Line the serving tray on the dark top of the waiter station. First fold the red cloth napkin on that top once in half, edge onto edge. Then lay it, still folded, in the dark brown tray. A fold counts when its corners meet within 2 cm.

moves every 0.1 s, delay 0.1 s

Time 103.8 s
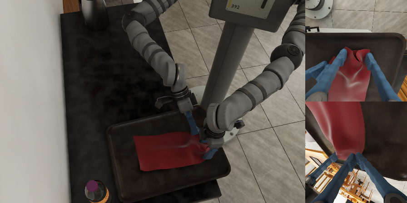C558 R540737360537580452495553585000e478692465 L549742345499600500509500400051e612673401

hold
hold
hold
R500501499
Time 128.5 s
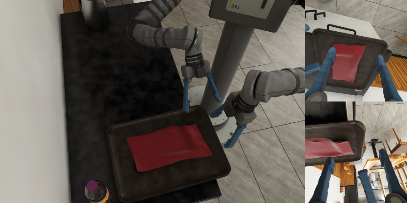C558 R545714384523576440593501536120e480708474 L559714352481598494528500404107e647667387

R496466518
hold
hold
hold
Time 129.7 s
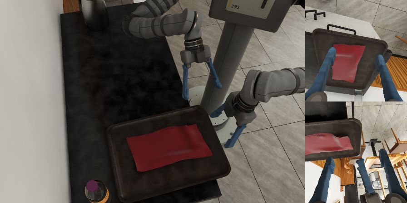C558 R545707387523577440593500536120e477702473 L559714352481598494528500404107e647667387

hold
hold
hold
hold
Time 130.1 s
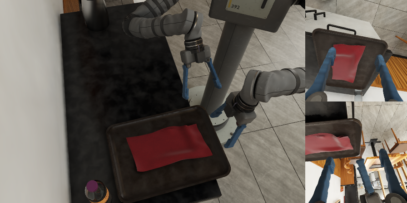C558 R545707387523577440593500536120e477702473 L559714352481598494528500404107e647667387

hold
hold
hold
hold
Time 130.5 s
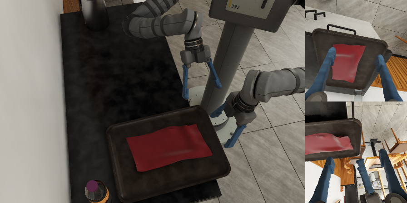C558 R545707387523577440593500536120e477702473 L559714352481598494528500404107e647667387

done
